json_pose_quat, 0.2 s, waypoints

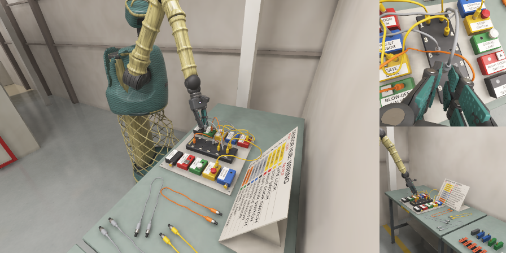R 572 -451 1007, 30 -34 -89, -75 -66 0, 13. Base. Camera 725 -1276 1510, -23 82 -52, 97 24 -5
{"arm": {"position": [0.572, -0.451, 1.007], "rotation": [0.095, 0.887, -0.401, 0.210], "gripper": 0.013}, "base": [0.000, 0.000, 0.000]}

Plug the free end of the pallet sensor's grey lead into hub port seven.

{"arm": {"position": [0.573, -0.458, 0.972], "rotation": [0.103, 0.888, -0.382, 0.234], "gripper": 0.000}, "base": [0.000, 0.000, -0.001]}
